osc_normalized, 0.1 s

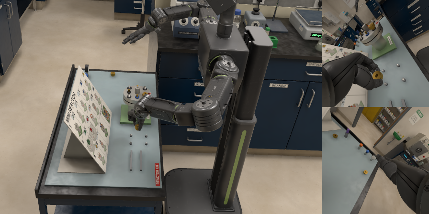R 407 -369 209, 0 -1 -100, 100 1 0, 24, tips 46 87 62, 23 120 82, 4 127 88, -15 122 82, -33 103 72. L 405 215 115, 0 1 -100, -33 94 1, 18, tips 12 -23 104, 20 -52 106, 4 -54 105, -8 -35 47, -18 -35 43. Base. Camera 452 1534 1146, -8 -82 -57, -100 4 8

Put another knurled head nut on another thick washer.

[0.000, 0.000, 0.000, 0.000, 0.000, 0.000, 0.42, 0.000, 0.000, 0.000, 0.000, 0.000, 0.000, 0.000, -0.013, 0.007, 0.000, 0.000, 0.000, 0.000, 0.000, 0.000, 0.027, -0.109, 0.050, 0.001, -0.002, 0.109, 0.92, 0.000, 0.000, 0.000, 0.000, 0.000, 0.000, 0.000, 0.000, 0.000, 0.000, 0.000, 0.000, 0.000, 0.000, 0.000, 0.000, 0.000, 0.000]
